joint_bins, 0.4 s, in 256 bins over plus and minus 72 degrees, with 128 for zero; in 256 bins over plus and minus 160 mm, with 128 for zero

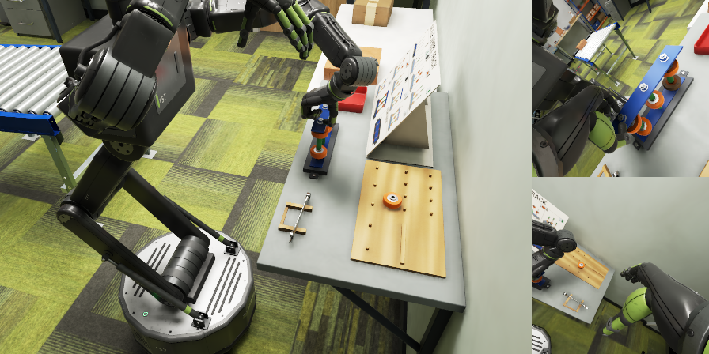R joints 125 36 -69 102 -87 110 -114, 405 -135 1282, 0 0 -100, 100 0 0, 96, tips 15 -12 123, 21 106 124, 4 106 125, -13 107 122, -28 104 102. L joints 98 15 -108 70 120 -111 -152, 456 128 946, -1 0 -100, 90 -43 0, 11, tips 17 -28 107, 17 -65 108, 6 -43 74, -10 -40 66, -21 -39 59. Torso joints 400. Base. Camera 595 -816 1599, -22 71 -67, 96 27 -3

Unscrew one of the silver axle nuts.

128 128 128 128 128 128 128 255 128 128 128 128 128 128 128 128 128 128 128 128 128 128 128 128 128 128 128 128 128 128 9 128 124 128 129 132 128 128 128 128 128 128 128 128 128 128 128 128 128 128
